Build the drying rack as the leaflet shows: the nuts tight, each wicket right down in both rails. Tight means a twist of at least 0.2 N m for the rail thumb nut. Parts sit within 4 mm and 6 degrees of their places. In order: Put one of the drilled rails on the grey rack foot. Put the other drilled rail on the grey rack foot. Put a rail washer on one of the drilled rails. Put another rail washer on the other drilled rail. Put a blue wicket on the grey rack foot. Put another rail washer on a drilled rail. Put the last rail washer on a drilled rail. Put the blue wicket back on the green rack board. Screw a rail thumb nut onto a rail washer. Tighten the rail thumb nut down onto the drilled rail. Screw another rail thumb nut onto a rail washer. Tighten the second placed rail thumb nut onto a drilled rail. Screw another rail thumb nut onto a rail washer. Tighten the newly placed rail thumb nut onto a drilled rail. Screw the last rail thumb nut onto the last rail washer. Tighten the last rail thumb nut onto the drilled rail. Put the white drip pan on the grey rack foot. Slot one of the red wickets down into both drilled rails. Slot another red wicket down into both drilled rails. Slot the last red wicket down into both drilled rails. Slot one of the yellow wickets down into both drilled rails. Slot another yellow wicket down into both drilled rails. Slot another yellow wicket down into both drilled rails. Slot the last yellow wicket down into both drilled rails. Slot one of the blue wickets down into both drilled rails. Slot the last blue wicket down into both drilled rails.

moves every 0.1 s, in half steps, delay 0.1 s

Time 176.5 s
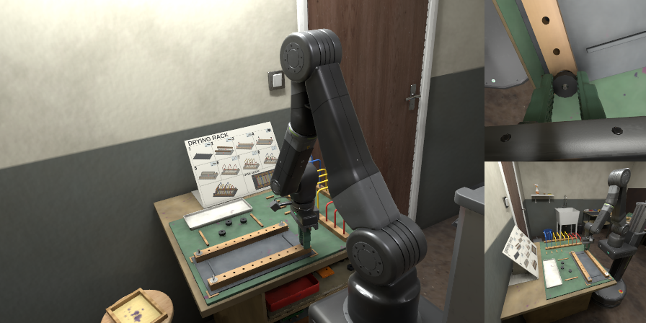C522 R531665472500600499480501598023e533519439

R500498500500514500500
R500500500500516500500
R500500500500516500500
R500500500500496500500
hold
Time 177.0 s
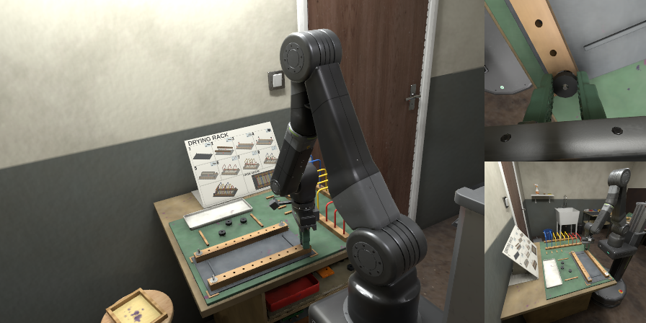C522 R531665472500600499489501599024e533519439

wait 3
R502500500500498500515
R502500500500498500512
R502500500500500500500
hold
hold
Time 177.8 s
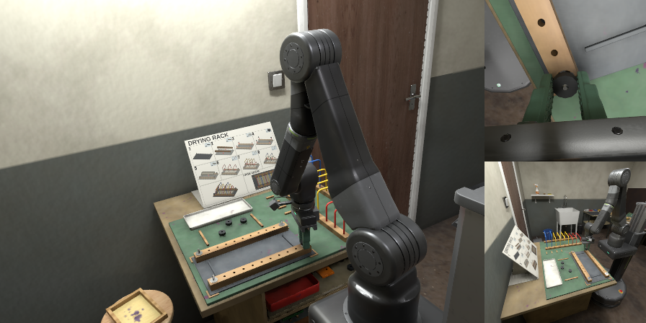C522 R531665472500600499485501599024e533519439

hold
R500498498
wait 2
R500474498
R498444502500496500500
R483418515500484500500
R462408529500470500500
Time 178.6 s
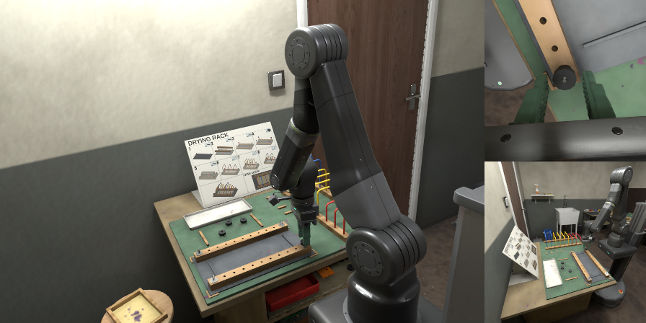C522 R531661472500600499485501599035e537516433

R439426548500450500500
R422452563500434500505
R411476570500428500500
R407492572500426500500
R407500574500424502500
